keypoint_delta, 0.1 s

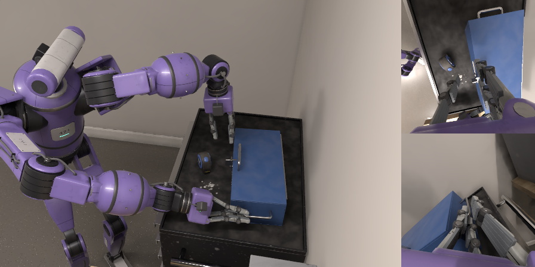R 124 914 734, 97 26 -4, -24 78 -58, 3. L 75 805 998, 13 99 -2, 99 -13 -10, 42. Camera 1955, 0 63 78, 100 0 0

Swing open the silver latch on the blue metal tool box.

R500501500498504499500497504 L500503500461505504539495496
